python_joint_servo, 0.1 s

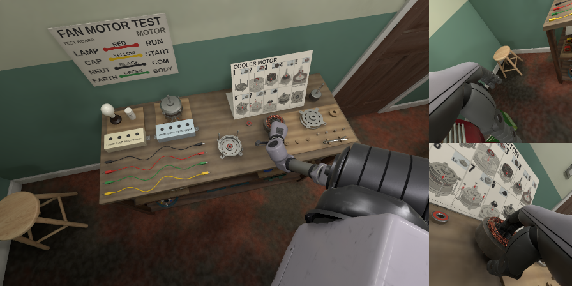R joints -25 27 62 -55 -46 131, 208 -630 47, 10 -38 -92, 24 -89 40, 48, tips 15 15 124, 23 78 125, 5 78 125, -11 40 66, -27 37 59. L joints -52 49 123 -4 -37 58, 265 414 198, 0 0 -100, -99 -14 0, 96, tips 15 12 123, 26 -105 124, 5 -106 125, -16 -106 122, -40 -102 103. Torso joints 662. Base. Head -57 65. Camera 193 -51 953, 23 -35 -91, -84 -54 0
right.servo_j([-0.441, 0.465, 1.080, -0.958, -0.810, 2.289])
right.gripper.move(0.048)
right.move_thumb(0.015, 0.015, 0.124)
right.move_index(0.023, 0.078, 0.125)
right.move_middle(0.005, 0.078, 0.125)
right.move_ring(-0.011, 0.040, 0.066)
right.move_little(-0.027, 0.037, 0.059)
left.servo_j([-0.912, 0.856, 2.142, -0.066, -0.651, 1.021])
left.gripper.move(0.096)
left.move_thumb(0.015, 0.012, 0.123)
left.move_index(0.026, -0.105, 0.124)
left.move_middle(0.005, -0.106, 0.125)
left.move_ring(-0.016, -0.106, 0.122)
left.move_little(-0.040, -0.102, 0.103)
torso.move(0.662)
base.move(0.000, 0.000, 0.000)
head.move(-0.995, 1.134)

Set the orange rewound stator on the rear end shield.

right.servo_j([-0.439, 0.464, 1.073, -0.962, -0.805, 2.294])
right.move_thumb(0.015, 0.016, 0.124)
right.move_little(-0.027, 0.037, 0.060)
left.servo_j([-0.912, 0.857, 2.142, -0.065, -0.650, 1.022])
